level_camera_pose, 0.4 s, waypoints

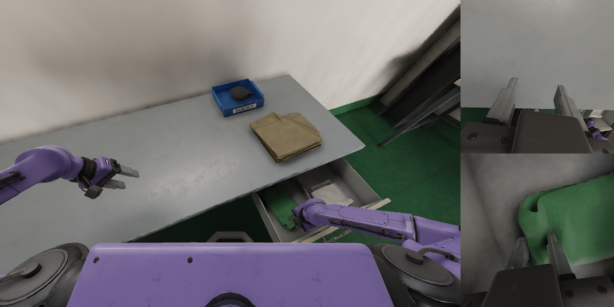R 313 789 123, 0 100 0, -42 0 91, 30. L -363 509 217, 32 93 20, 78 -37 50, 55. Base. Head 0 57. Camera 1453, 0 84 54, 100 0 0
R578697281500600500458500591030 L409627304532593520578463550055 B500500500 E500500

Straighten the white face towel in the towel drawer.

R579691280500600500458500591048
